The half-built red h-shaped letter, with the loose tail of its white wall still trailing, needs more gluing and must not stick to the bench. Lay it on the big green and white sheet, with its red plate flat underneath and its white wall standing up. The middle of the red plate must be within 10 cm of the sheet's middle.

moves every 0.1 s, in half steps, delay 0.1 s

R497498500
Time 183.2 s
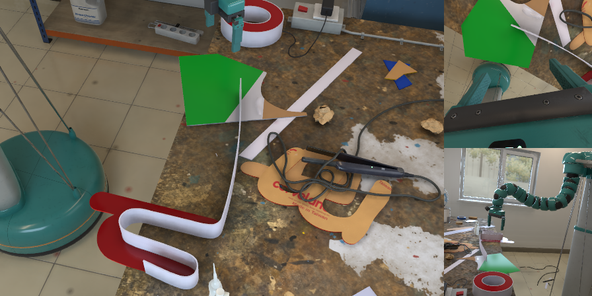C550 R507683493500600500553500415110e453625489

R498506486503504497500
R497520460506510495500e490526455
R495532433510514494500e482540431
R495536415515518490500e474544419
R493536403514522488500e467536423
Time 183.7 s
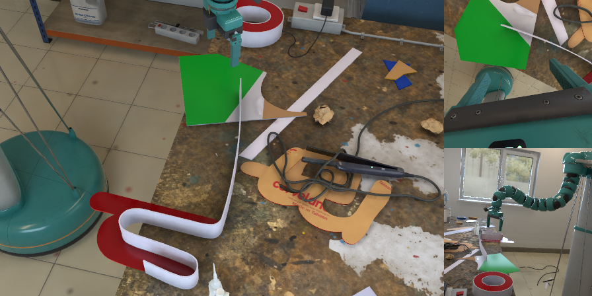C550 R507688483504600505546503411110e451630481

R489530399509524486500e460526429
R484522397507522486500
R478518395504522486500e452520436
R475514395502524485500e449522436
R470510396501522486500e452516441
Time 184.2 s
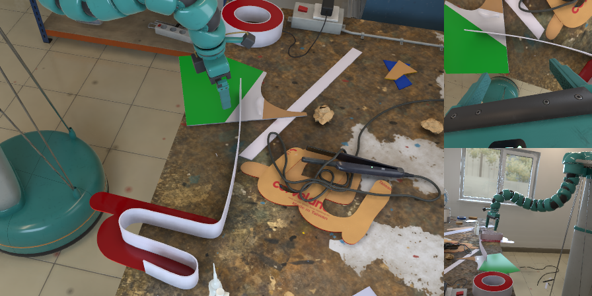C550 R504696456516598511527506404110e441636463

R469506394501522486500e453510446
R466504397499522487460e451514450
R460506399499522487460e451518450
R457504399498524486460
R453502400497524487500
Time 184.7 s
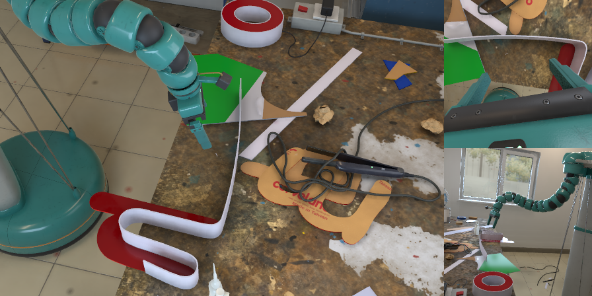C550 R495698428529595507508505400108e428640448

R449504404498522489460
R444504405497522487465
R443504407497524487500e444518464
R437504409496524490500
R434502412495522488500
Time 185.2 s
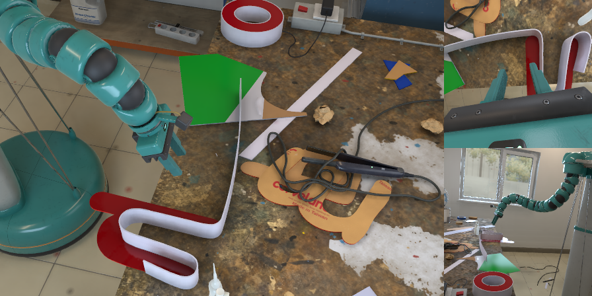C550 R483699405539592498489503401043e413643438

R431502414494522490500
R426502415494522490500
R433500426495520491500
R446498441495518491500
R467498465496512495500e478512490
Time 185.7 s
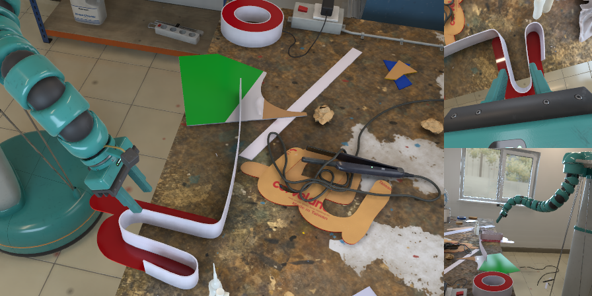C550 R464700380546587485468501405041e398644432

R485498486
hold
hold
hold
hold
hold
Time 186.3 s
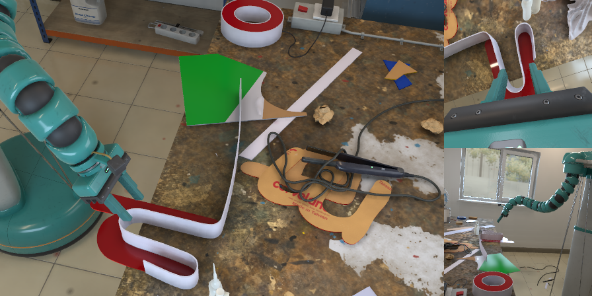C550 R462700377547587482465500406041e395646431

R497498503
hold
R497498503
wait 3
R500508503e506512498
R500526503e506530498
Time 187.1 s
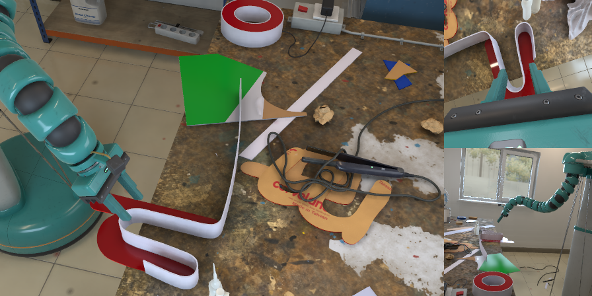C550 R461700377547587482465500406041e395646431

R498542501e507540502
R498544501e506542500
R498544501e502552499
R498532501
R498512501
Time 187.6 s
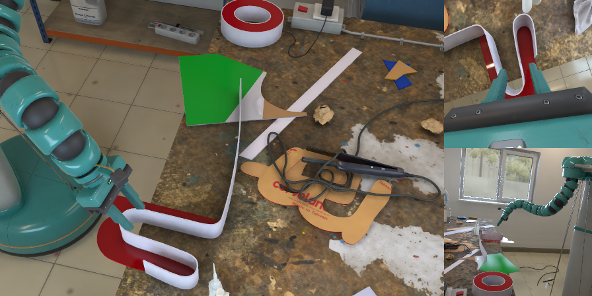C550 R461711377546587482465500406041e395656431

hold
R498498501
hold
hold
hold
hold
R498498501
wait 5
R510522499
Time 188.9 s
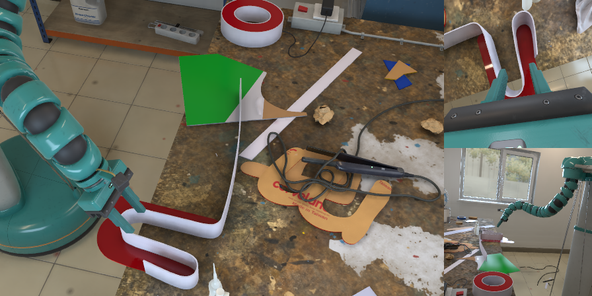C550 R461712377547587482465500406041e395658431

R520546496
R527564492
R532568491499498498500
R533572492
R532572494
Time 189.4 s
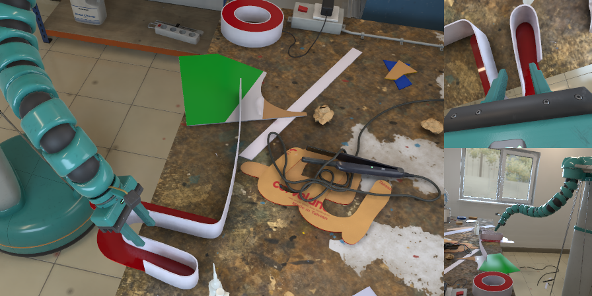C550 R466723375547587483465501406041e405661432

R527558495
R517542498498500501460
R508520501
R503504503
hold
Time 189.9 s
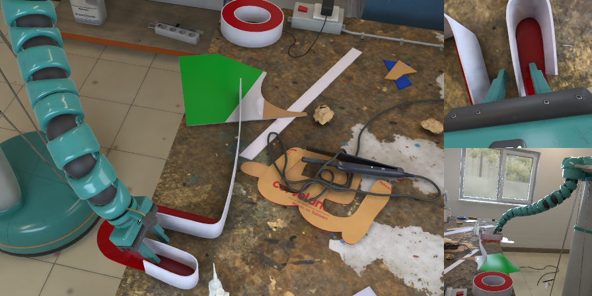C550 R472740374547587484466501406041e417661430

hold
hold
hold
hold
R498494501
R498482501
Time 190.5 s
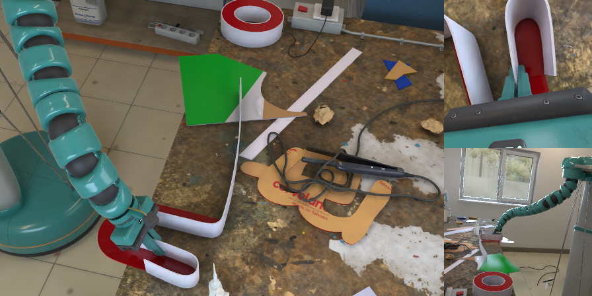C550 R473739374547587483466500406003e418661430

R498464501
R497444503500500500500
R498432504
R497434503
R498444501
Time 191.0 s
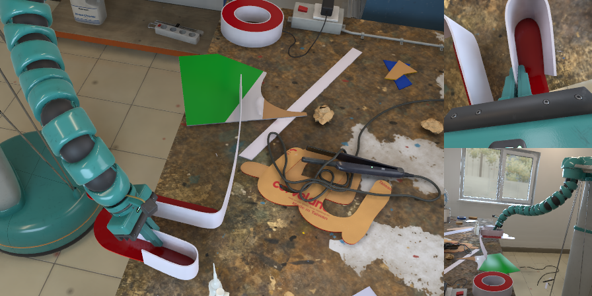C550 R473729374546587483466499406003e414659432

R498470501
R498488501
hold
hold
R507496523502504499500
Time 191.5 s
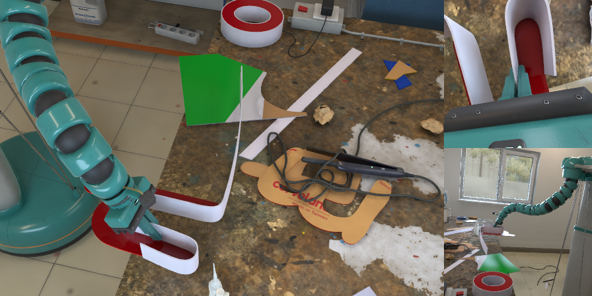C550 R473722374547587483466500406003e412657431

R517496547502508499500
R525496571502512499500
R531492587502514499500
R536494599502514499500
R537496600502516499500
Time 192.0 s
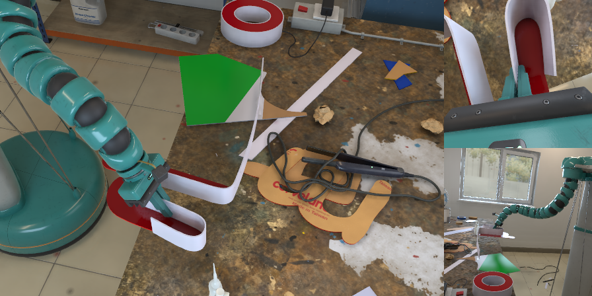C550 R478721390545587478457499410003e407662439

R538498602503516497500
R540494601503516497500
R537494600503516497500
R538494599502516499500
R537496600503516500500
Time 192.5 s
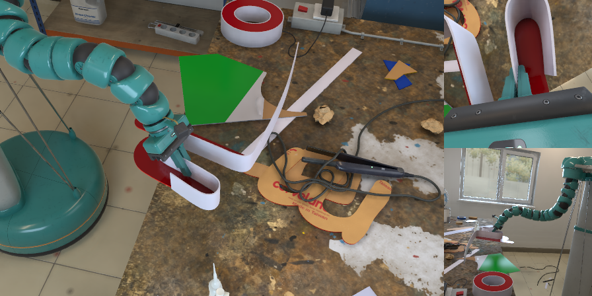C550 R489720417542586471444499417003e408665451

R536498599503516500500
R540494601502516499500
R537496600502516499500
R540494601502516499500
R538496602502516499500
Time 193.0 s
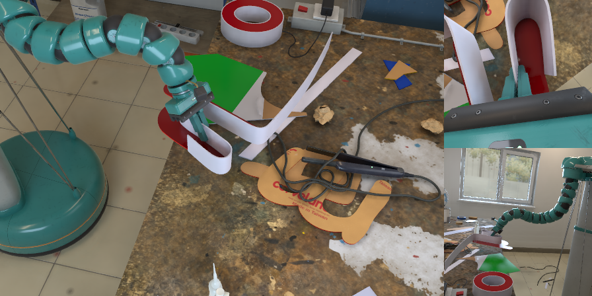C550 R498720443536587466432499427003e418668465

R538496602500516497500
R535498602502516499500
R535498602502516499500
R535500602502516499500
R534500600502516499500
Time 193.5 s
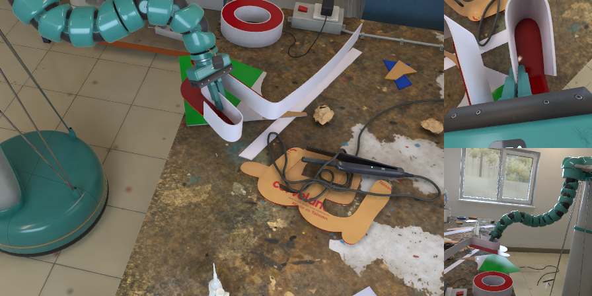C550 R509721470531587461421500438003e433670486

R534500603502516499500
R535500602500514497500
R533506599500514497500
R527526580500512497500
R519548558500508497500
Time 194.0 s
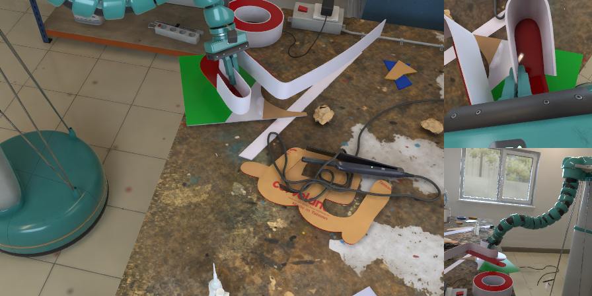C550 R518724496524587456413499451003e446668513

R506560532
R501554510
R496538498503500497500
R497524497
R497510497
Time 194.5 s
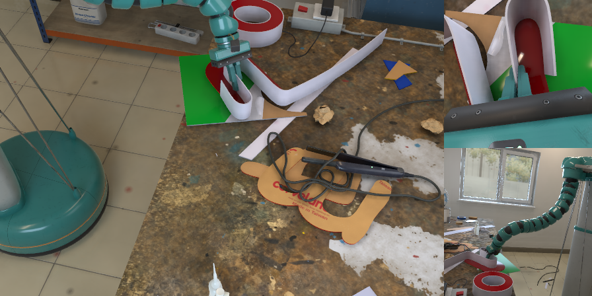C550 R520737502523587456412500453003e451670524

hold
R496500498
hold
R497502500500500500539
hold
hold
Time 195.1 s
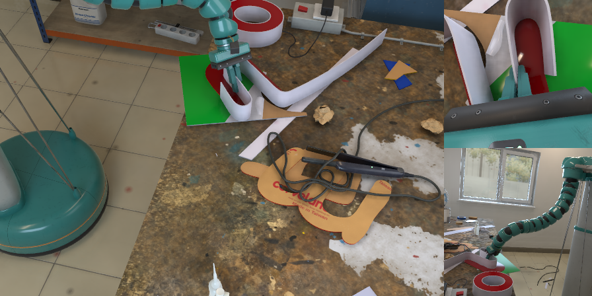C550 R520738502524587456412500453003e451670524

hold
hold
R497498500
hold
hold
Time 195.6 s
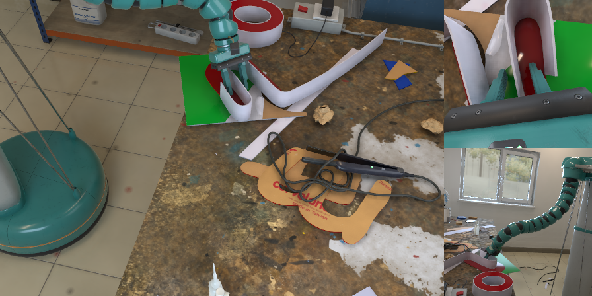C550 R520738502524587456412500453042e450670524

R497492500
R497474505
R494450511
R489424518
R489406520
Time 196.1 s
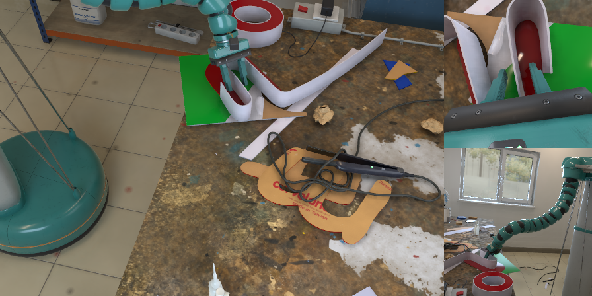C550 R519733503524587456412500453042e449670523

R488398523
R489402520
R490414516
R491432514
R494460508
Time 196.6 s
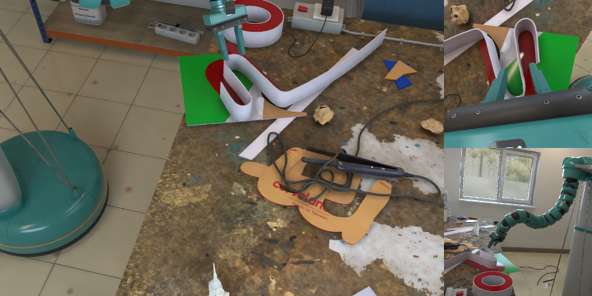C550 R516709509525587457412501452042e448663522

hold
hold
hold
hold
hold
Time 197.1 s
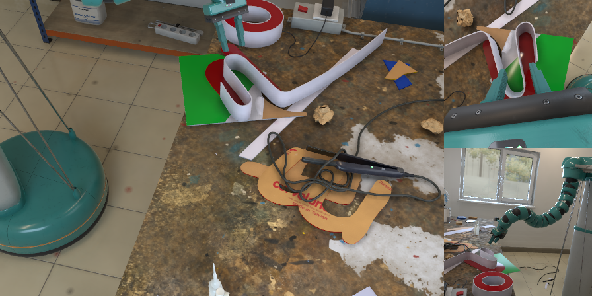C550 R516705510524587456412500453042e449660523

R497496500
hold
R497496500
hold
hold
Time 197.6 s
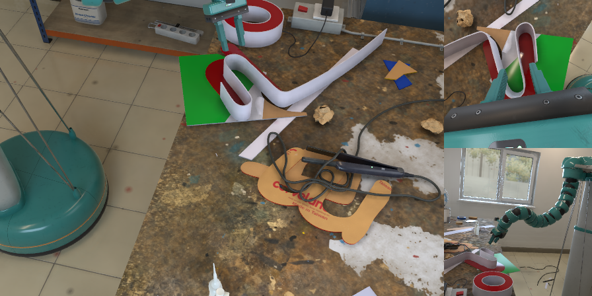C550 R516704509524587456412500453042e449660523

hold
hold
hold
hold
hold
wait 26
done
